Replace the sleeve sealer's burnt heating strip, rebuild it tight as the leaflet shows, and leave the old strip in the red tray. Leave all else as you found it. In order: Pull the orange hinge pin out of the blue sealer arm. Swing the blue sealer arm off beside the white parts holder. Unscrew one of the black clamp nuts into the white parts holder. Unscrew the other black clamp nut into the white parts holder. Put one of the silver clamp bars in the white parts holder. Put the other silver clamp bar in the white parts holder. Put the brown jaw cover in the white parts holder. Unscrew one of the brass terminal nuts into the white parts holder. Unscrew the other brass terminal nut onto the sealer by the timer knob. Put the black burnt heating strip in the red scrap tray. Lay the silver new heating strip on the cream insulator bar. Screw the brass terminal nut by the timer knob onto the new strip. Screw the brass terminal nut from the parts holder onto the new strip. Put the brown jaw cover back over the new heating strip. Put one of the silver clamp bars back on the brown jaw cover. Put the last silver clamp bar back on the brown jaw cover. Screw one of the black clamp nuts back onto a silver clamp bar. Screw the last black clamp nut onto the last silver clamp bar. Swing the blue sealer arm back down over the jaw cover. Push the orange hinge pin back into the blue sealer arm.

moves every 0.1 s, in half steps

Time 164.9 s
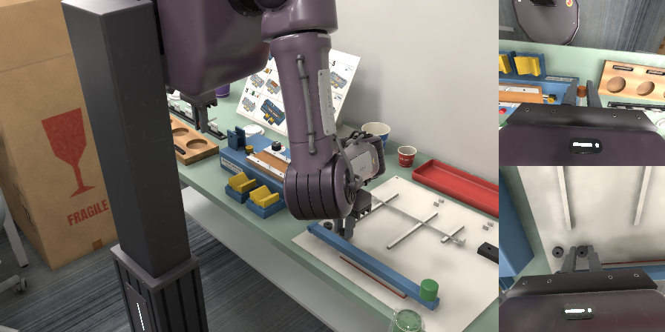C531 R545693482500600500565500424021e521607405 L459662562500600500436500577017e398551582

R499502498e494502502
R499504498
R499504498
R501504498
R501504498
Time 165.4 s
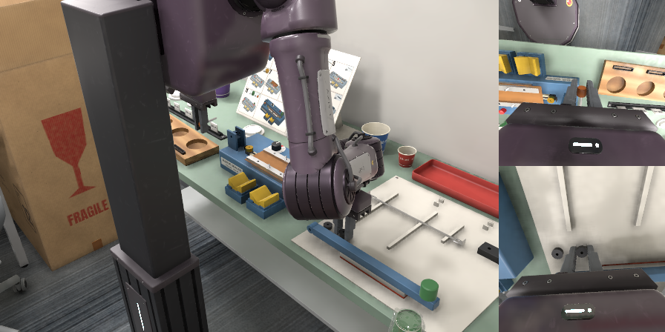C531 R545694482500600500565500424021e521607405 L459661562500600500436500577017e398552582

R501504498
R499504496
R499504496
R499504498
R499504498
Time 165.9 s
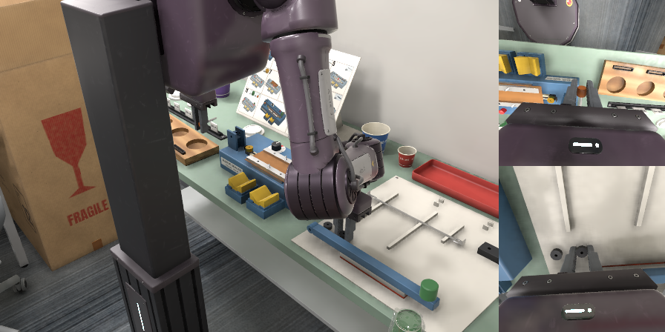C531 R545695482500600500565500424021e521607405 L459661562500600500436500577017e398551582

R499498498
hold
hold
R499498498
hold
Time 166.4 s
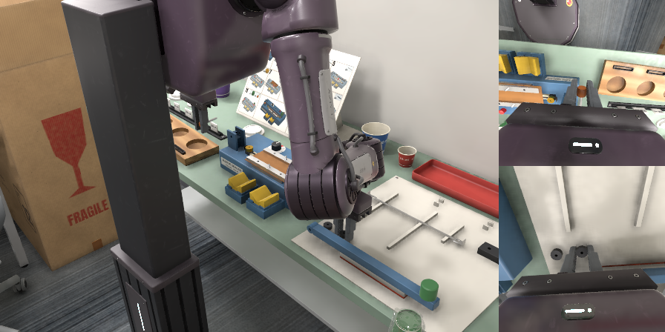C531 R545694482500600500565500424021e521607405 L459662562500600500436500577017e398552582

hold
R499498498500500500514
R499498498500500500509
R499498498
hold
hold
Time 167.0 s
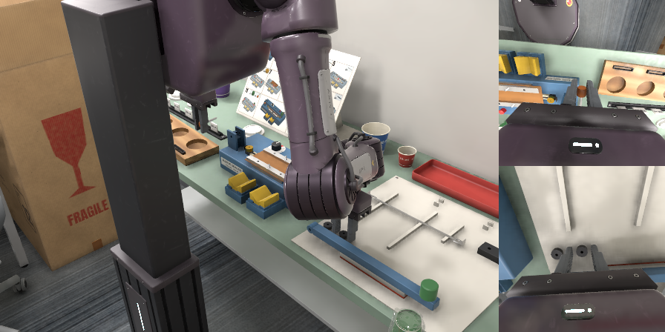C531 R545694482500600500565500424035e521607405 L459662562500600500436500577017e398552582

hold
hold
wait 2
R499492498
R499482498
R499474498500502500500
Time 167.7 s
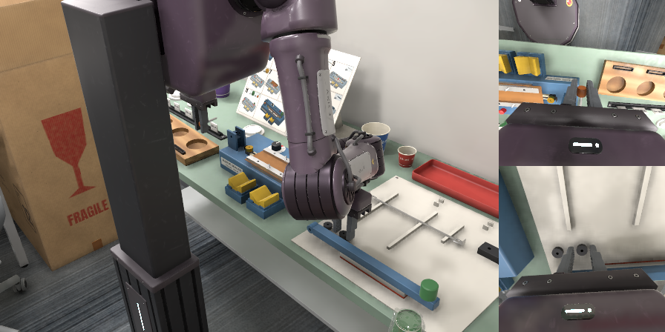C531 R545692482500600500565500424030e520607405 L459662562500600500436500577017e398552582

R496466501500506500500
R490456509500518500500
R486450515500532500500
R483442520500546500500
R480438525500554500500
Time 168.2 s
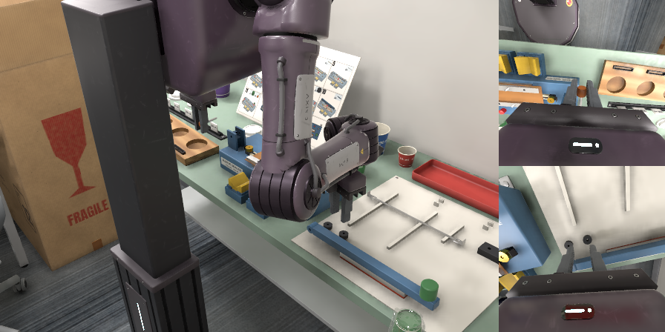C531 R543681485500600500549500413030e506609409 L459661562500600500436500577017e398552582

R474450537500558500500
R464466546500556500500
R457482551500550500500
R455494551500546500500
R454496554500544500500
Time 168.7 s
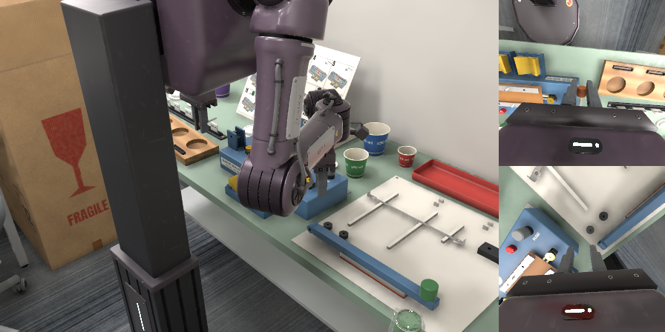C531 R532671499500600500496500400030e505611415 L459662562500600500436500577017e398552582

R454492554500544500500
R452492556500544500500
R453494558500544500500
R453498558500544500500
R454498556502544499500
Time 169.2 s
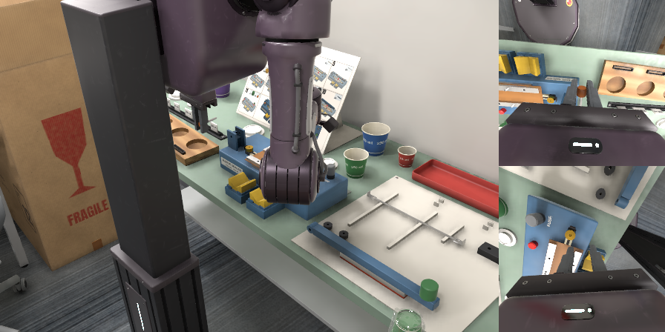C531 R521670513500600500458500409030e512614425 L459662562500600500436500577017e398552582

R454498554502544499500
R451498552501544502500
R458498546501536502500
R464498538502528499503
R471502530502516499500
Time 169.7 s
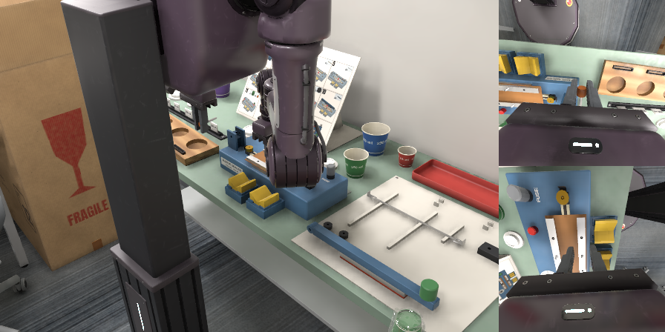C531 R507670529501600500425500433030e514614438 L459662562500600500436500577017e398552582

R477506522500506500500
R486506515
R490504509502500501496
hold
R499500498500500500500
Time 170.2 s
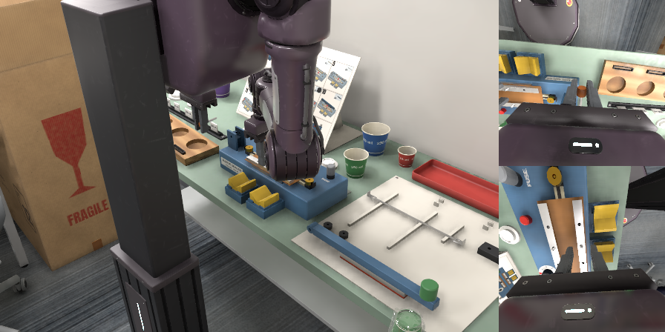C531 R504672533500600500423500436032e514614443 L459662562500600500436500577017e398552582

R501500498500500500506
R499498498500500500514
R499498496
hold
hold
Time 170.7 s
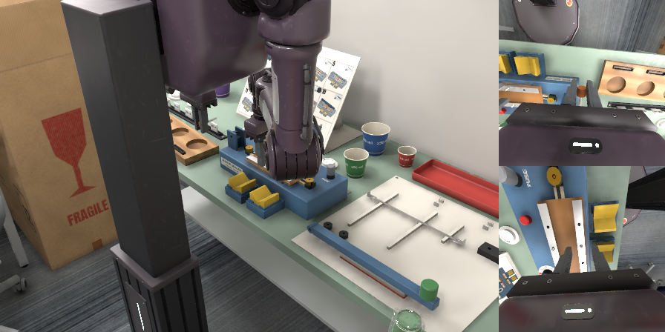C531 R504672533500600500423500436037e514614443 L459662562500600500436500577017e398552582

R501500498500500500491
hold
R499498498
hold
hold
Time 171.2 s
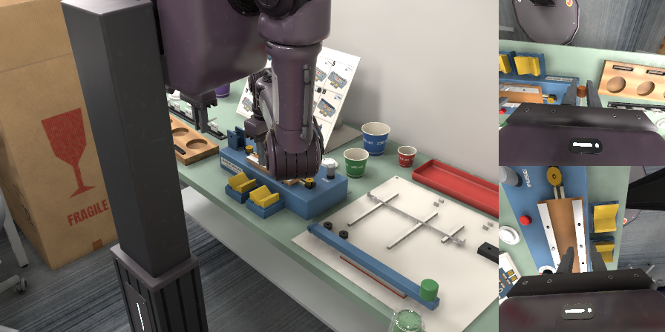C531 R504672533500600500423500436028e514614443 L459662562500600500436500577017e398552582

hold
hold
R499502498
R499504498
R501506498
R501510498500500500503
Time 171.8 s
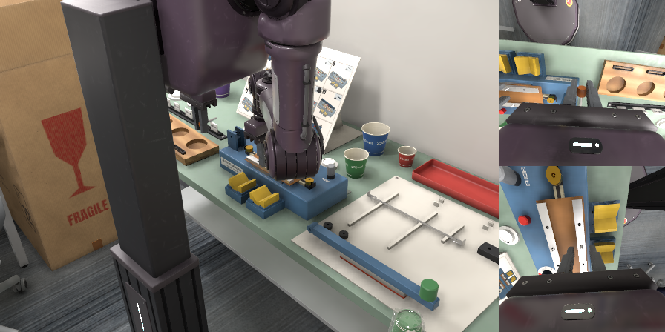C531 R504673534500600500423500436028e514614443 L459662562500600500436500577017e398552582

R501510498
R499510498502500499497
R499510498
R501510498
R501508498
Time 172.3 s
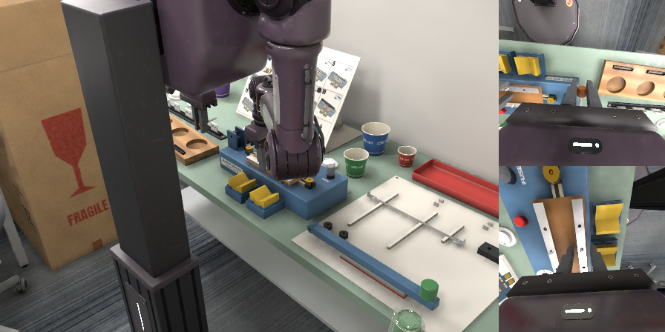C531 R504676534500600500423500436026e514614443 L459662562500600500436500577017e398552582

R501508498
R501506496
R499504496
R499502496
hold
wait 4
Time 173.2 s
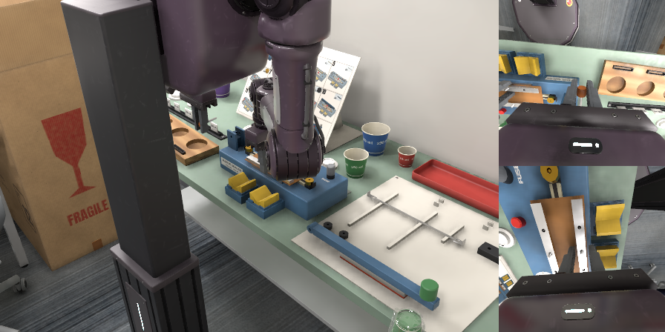C531 R504678533500600500423501436025e514614443 L459662562500600500436500577017e398552582

hold
R501498498500500500474
hold
hold
hold
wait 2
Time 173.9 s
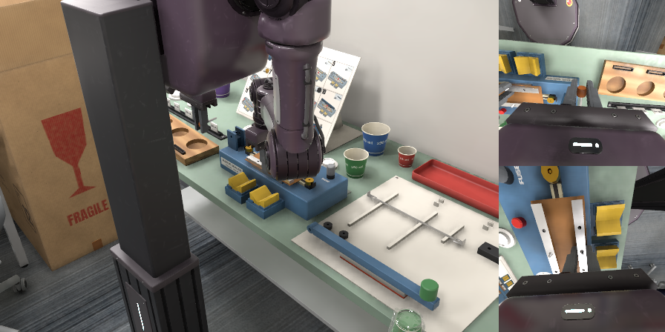C531 R504678534500600500423500436016e514614443 L459662562500600500436500577017e398552582

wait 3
R499498496
R499496496
R499494498
R501492498
R501490498
R499490498
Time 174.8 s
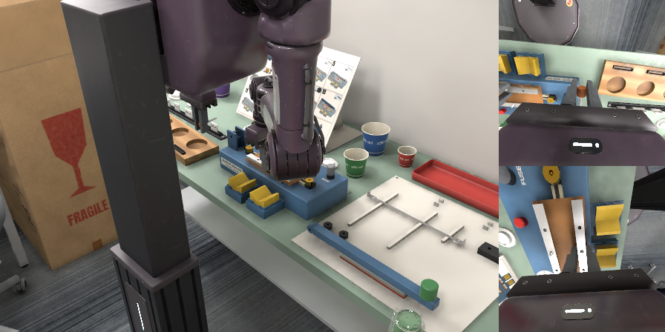C531 R504676533500600500423500436016e514614443 L459662562500600500436500577017e398552582

R499490498
R499490498
R501488496
R501488496
R501488498
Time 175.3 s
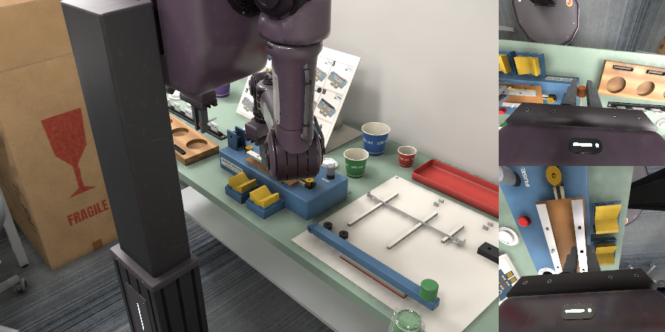C531 R504673533500600500423500436016e514614443 L459662562500600500436500577017e398552582

R499490498
R498490499
R499492496
R499492496
hold
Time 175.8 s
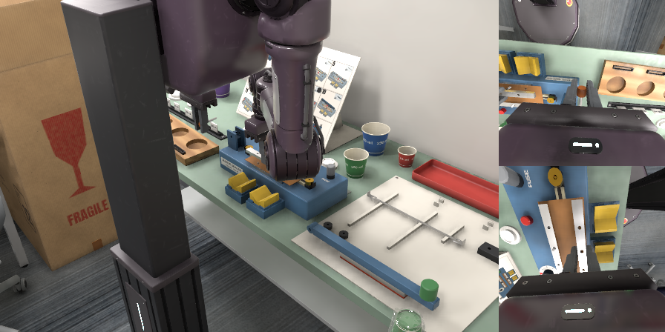C531 R504672533500600500423500436016e514614443 L459662562500600500436500577017e398552582

R499496498
hold
hold
hold
R505498490
R511496482
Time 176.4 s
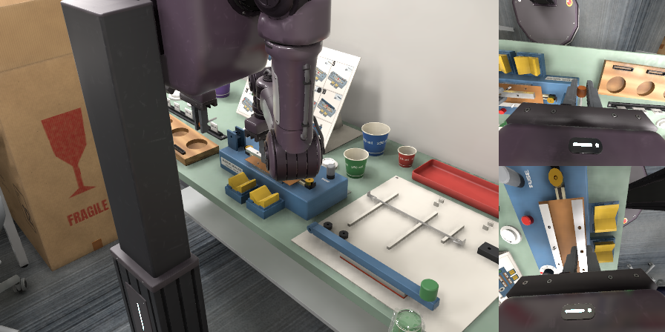C531 R504671533500600500423500436016e514614442 L459662562500600500436500577017e398552582

R517496474
R524496468
R532496461
R535494456
R543494447
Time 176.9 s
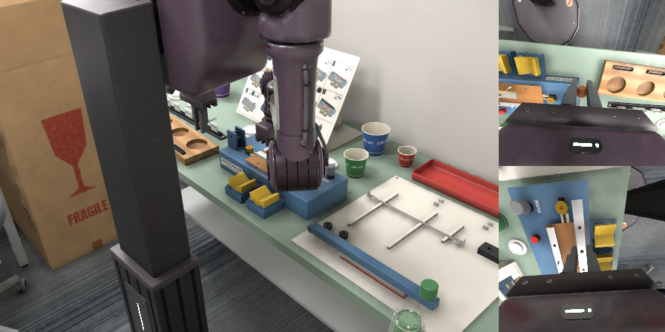C531 R511670525500600500423501436016e514614433 L459662562500600500436500577017e398552582

R551496441
R552498438
R551500441
R552500443
R552500443
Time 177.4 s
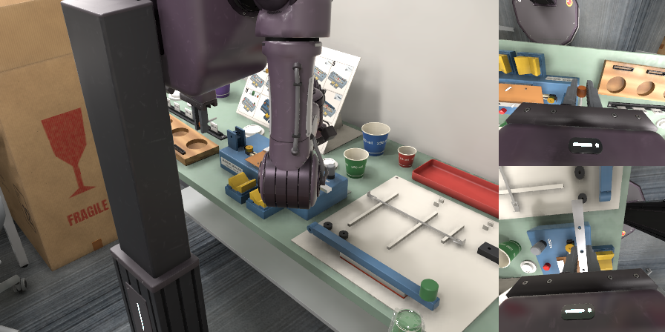C531 R526670509500600500423500436016e510612419 L459661562500600500436500577017e398552582

R553500440
R553502440
R553502440
R551500441
R551500441
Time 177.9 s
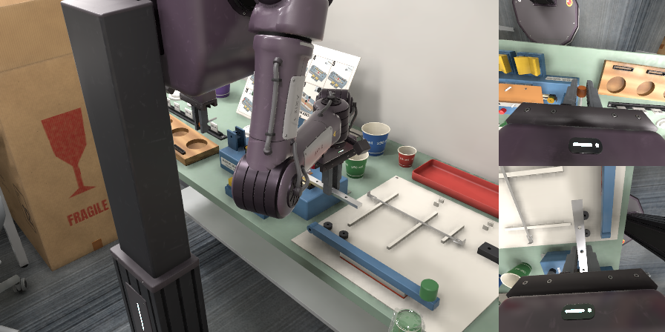C531 R539670494500600500423500436016e501609412 L459662562500600500436500577017e398552582

R551500441
R549502441
R548506439
R550510437
R548512439
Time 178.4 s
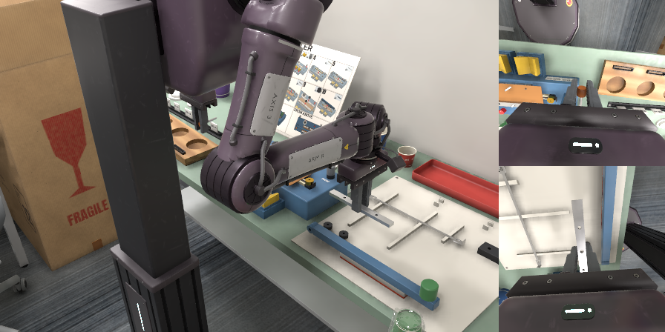C531 R553671478500600500423500436016e490607415 L459662562500600500436500577017e398552582

R548514439
R549516441
R551518441
R549520441
R550520443
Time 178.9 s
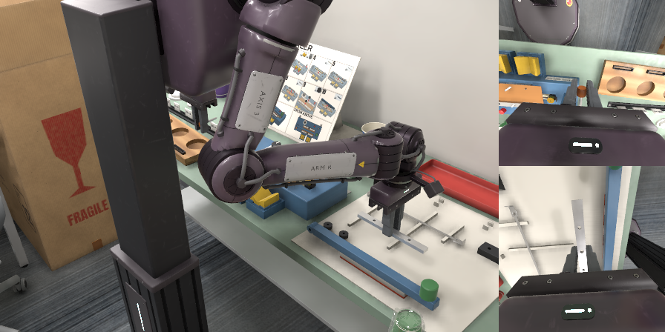C531 R568677461500600500423500436016e488609424 L459662562500600500436500577017e398552582

R549520441
R549520441e524510524
R546522444
R535530456
R522536470
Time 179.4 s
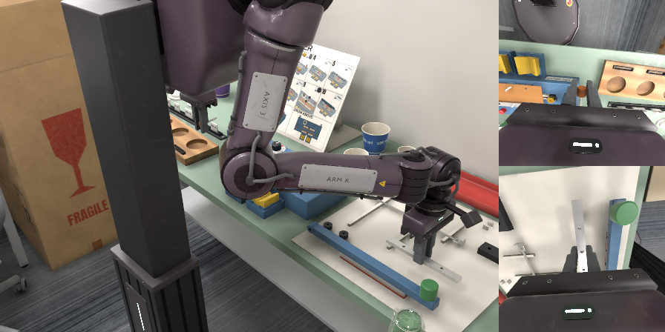C531 R580684447500600500423500436016e495611430 L459662562500600500436500577017e398551582

R510536486
R503532495
R497524497
R498516499
hold
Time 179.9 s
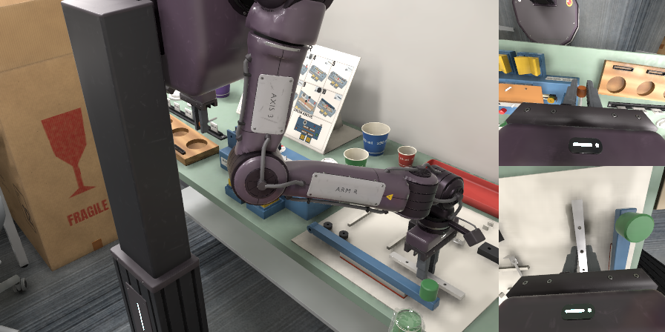C531 R582691445500600500423500436016e498612426 L459661562500600500436500577017e398551582

R499500498
hold
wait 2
R499502498
R499506498
R499506498
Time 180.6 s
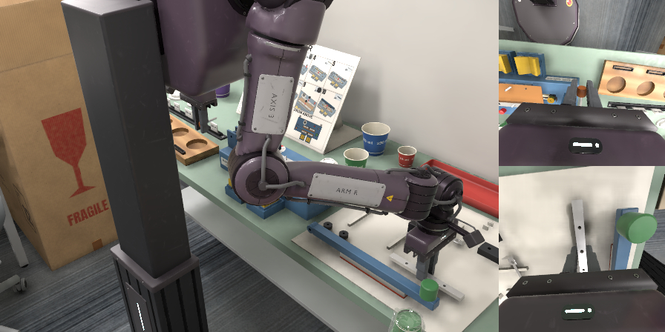C531 R581692445500600500423500436016e498612426 L459661562500600500436500577017e398551582

R499504498
R499504498
R499504498
R499504498
R499504498
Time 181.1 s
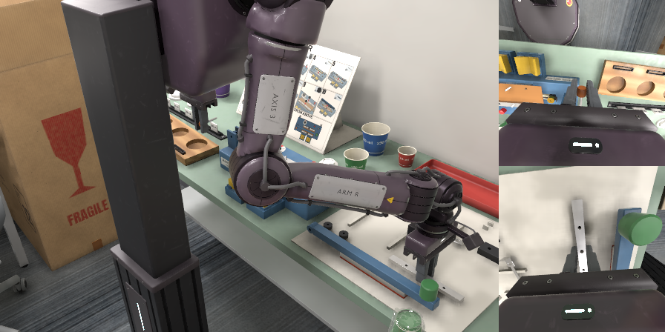C531 R581694445500600500423500436016e499612425 L459661562500600500436500577017e398551582

R501504498
R501504498
R499504498
R499498498
R499496498
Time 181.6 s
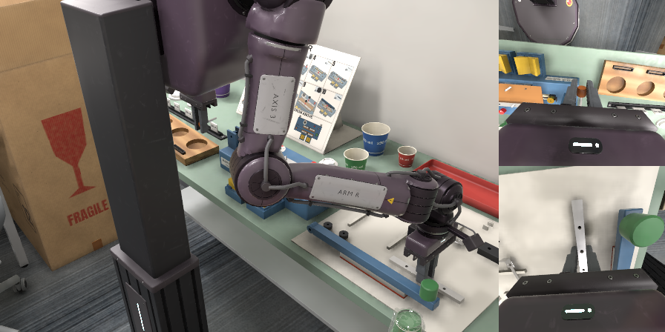C531 R582694445501600500423500436016e499612425 L459662562500600500436500577017e398552582

hold
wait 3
R499498498500500500515
R499498498500500500510
hold
hold
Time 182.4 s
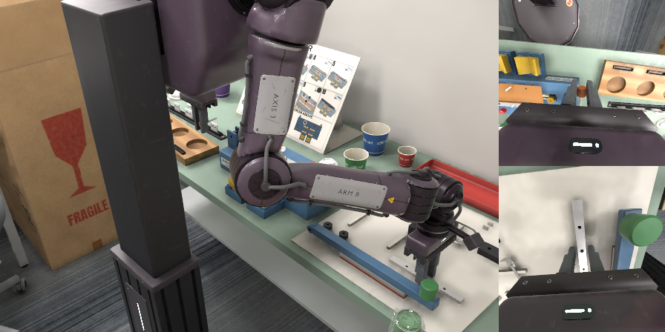C531 R582694445500600500423500436026e499612425 L459661562500600500436500577017e398551582

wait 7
R498500499
hold
R499500498
hold
hold
R500492500
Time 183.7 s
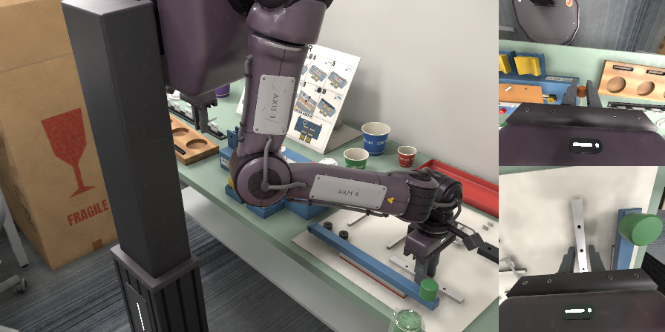C531 R582694445500600500423500436026e499612425 L459661562500600500436500577017e398551582

R500484500
R498476499
R496468499
R488466514
R478468530
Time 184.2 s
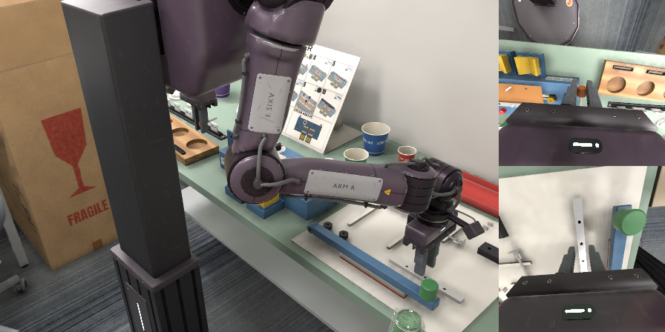C531 R580687447501600500423501436026e496611427 L459661562500600500436500577017e398551582

R470470545
R462472555
R457474559
R456474561
R456474561
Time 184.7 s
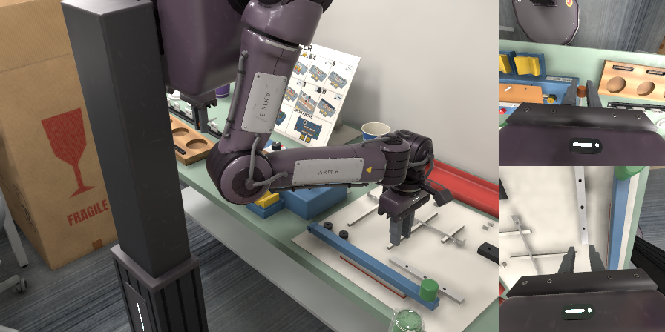C531 R570679462501600500423500436026e490609423 L459662562500600500436500577017e398551582

R460476560
R460478560
R459478558
R459478558
R457482559
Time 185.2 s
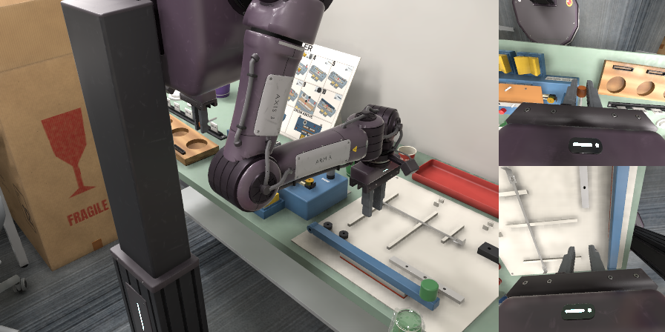C531 R558673479501600500423500436026e494609417 L459662562500600500436500577017e398552582

R458488561
R457494559
R457496559
R456494561
R456494561
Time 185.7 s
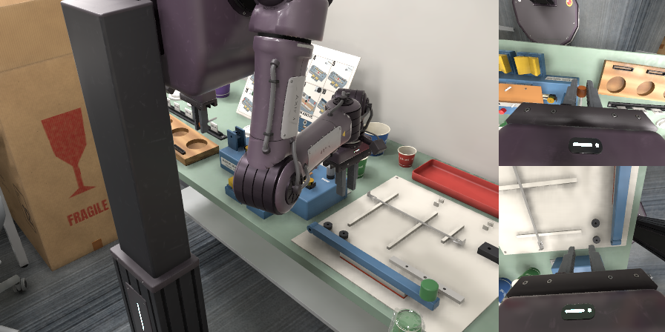C531 R546671497501600500423500436026e503611417 L459662562500600500436500577017e398552582

R455494560
R455494560
R453494560
R454496562
R457496563
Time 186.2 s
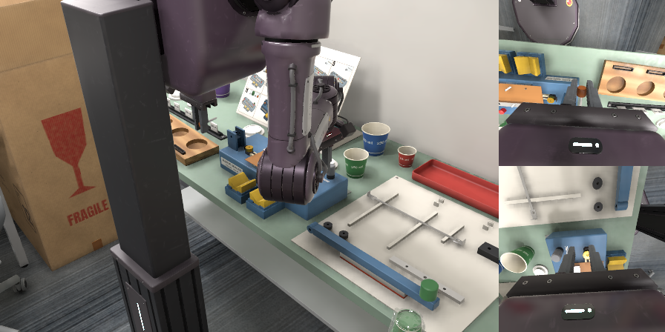C531 R534670514501600500423500436026e511614426 L459662562500600500436500577017e398552582

R457498563
R457500563
R458500561
R460500560
R464500553
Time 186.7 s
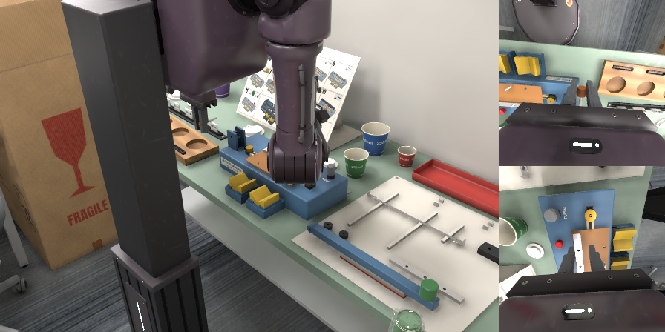C531 R522670532501600500423500436026e515614442 L459662562500600500436500577017e398552582

R468500545
R473504535
R479506527
R487508519
R490506509
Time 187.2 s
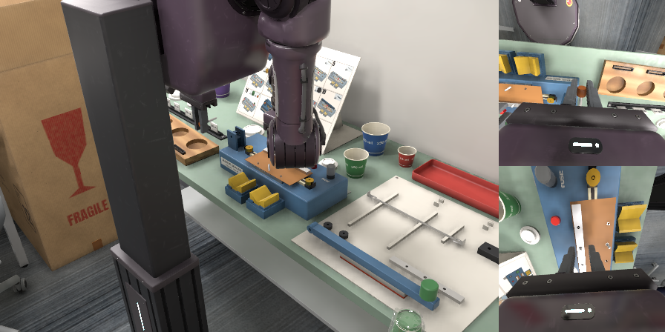C531 R515671542501600500423500436026e515613451 L459662562500600500436500577017e398552582

R494504502
hold
R499498498
hold
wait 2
R501500498
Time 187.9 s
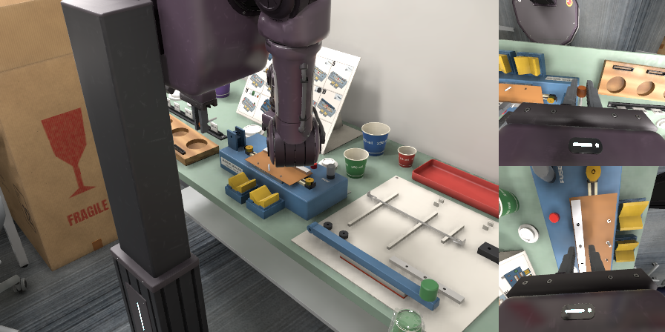C531 R515672543500600500423500436026e515613452 L459662562500600500436500577017e398552582

R501502498
R502504499
R504506499
R504508499
R501508498
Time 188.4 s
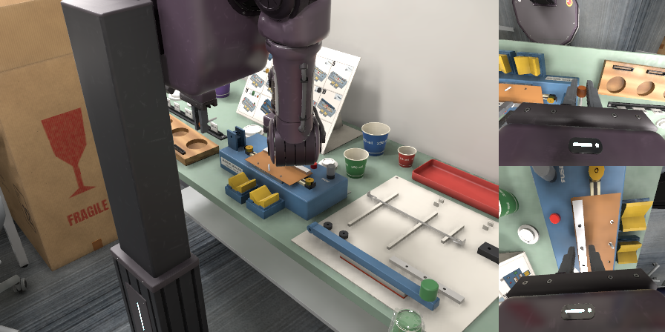C531 R515674543500600500423500436026e515613452 L459662562500600500436500577017e398552582

R502508499
R501508498
R499508498
R499510498
R501508498
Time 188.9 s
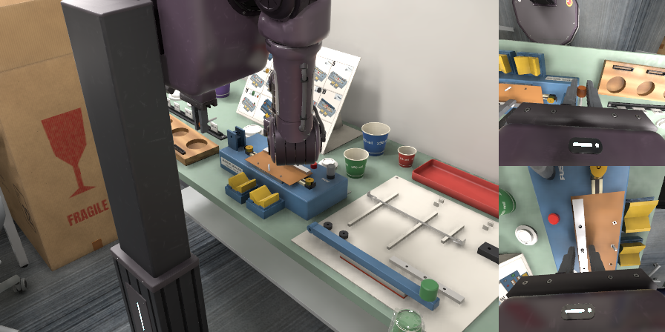C531 R516677543500600500423500436026e515613453 L459662562500600500436500577017e398552582

R501506498
R501504496
R499502498
hold
R499498498
hold
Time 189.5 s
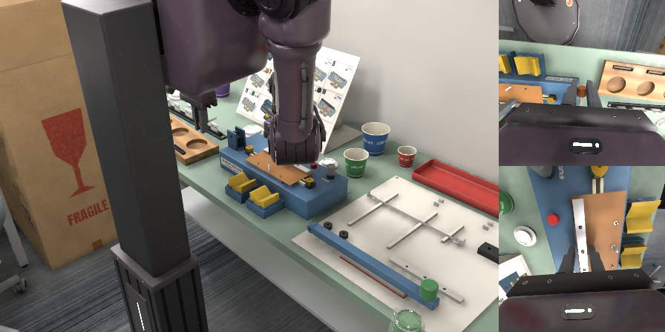C531 R516678543500600500423500436026e515613453 L459662562500600500436500577017e398552582

hold
hold
hold
R501498496
hold
hold
R499498498500500500474
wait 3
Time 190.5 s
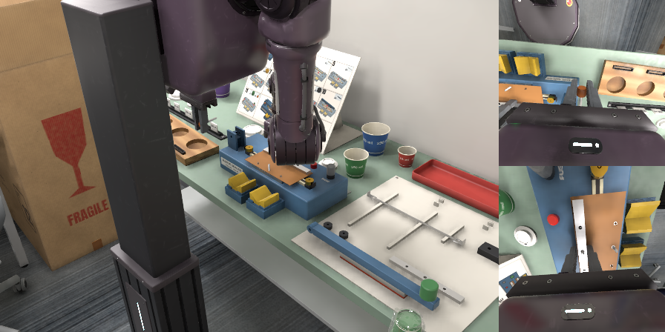C531 R516678543500600500423500436016e515613453 L459662562500600500436500577017e398552582

hold
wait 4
R501498498
R501496498
R501494498
R501492498
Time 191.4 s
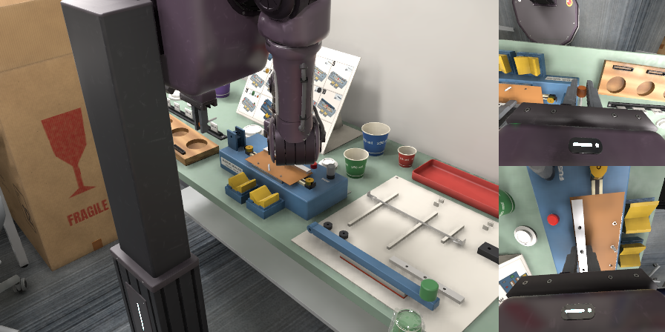C531 R516677543500600500423500436016e515613453 L459662562500600500436500577017e398552582

R501492498
R501490498
R501488498
R501488498
R501488498
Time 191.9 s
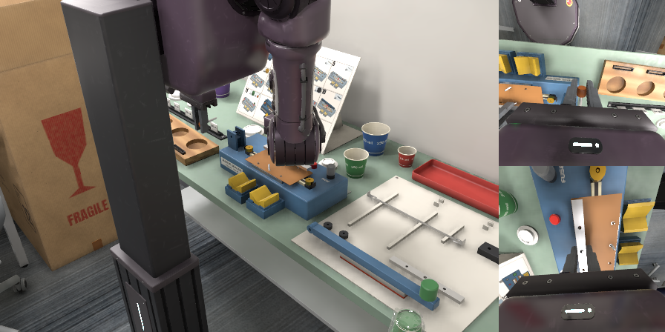C531 R516675543500600500423500436016e515613452 L459662562500600500436500577017e398552582

R499488498
R499488498
R501488498
R501490498
R499492496
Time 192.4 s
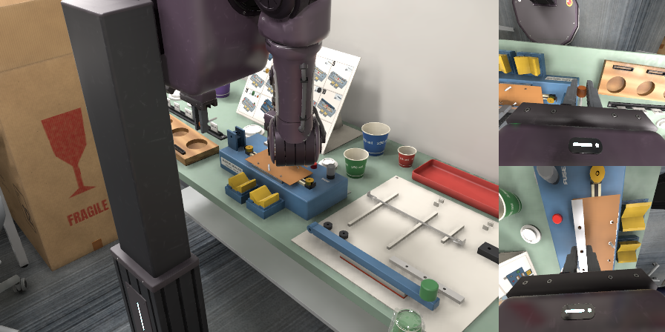C531 R516672543500600500423500436016e515613452 L459662562500600500436500577017e398552582

R497494497
R499494496
hold
R499496498
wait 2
R501498496
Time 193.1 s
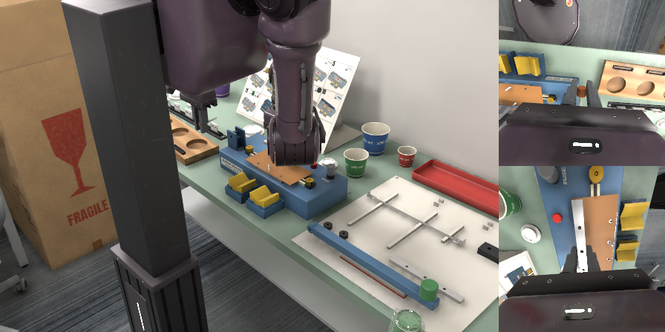C531 R516671543500600500423500436016e515613452 L459662562500600500436500577017e398552582

R505498490
R511498482
R516496476
R522494468
R530494460
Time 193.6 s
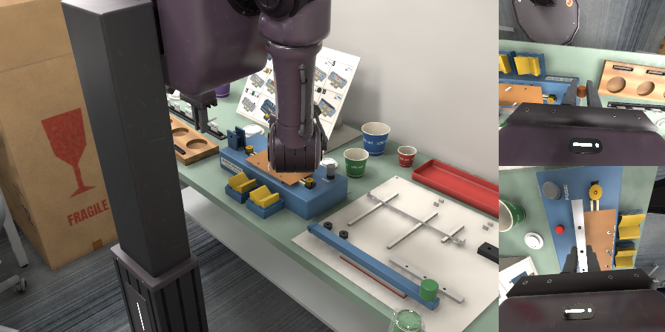C531 R520670537500600500423500436016e515614448 L459662562500600500436500577017e398552582

R534494452
R541494444
R547496440
R548500437
R549502435
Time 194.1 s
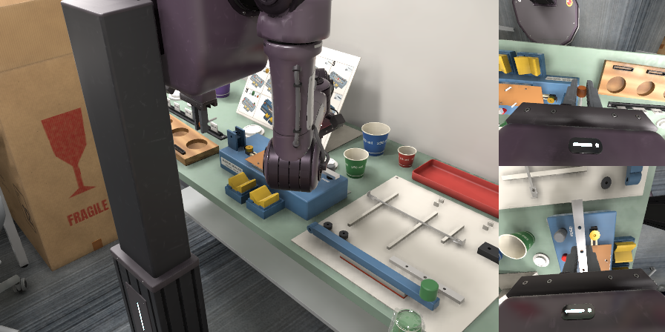C531 R532670522500600500423500436016e513614435 L459661562500600500436500577017e398552582

R550502437
R549500441
R549500441
R550500439
R550502439
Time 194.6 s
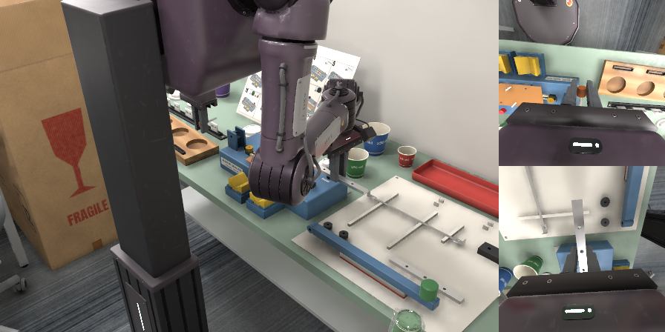C531 R546670506500600500423500436016e508613425 L459662562500600500436500577017e398551582

R551502441
R549500441
R548502439
R550502439
R550504439
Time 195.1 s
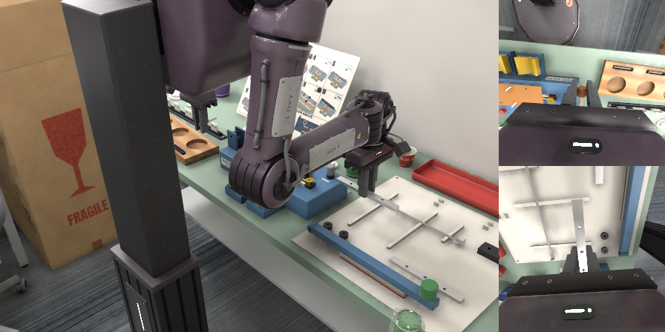C531 R560671490500600500423500436016e501612423 L459662562500600500436500577017e398551582

R550508439
R548512439
R549516441
R550518443
R553518446
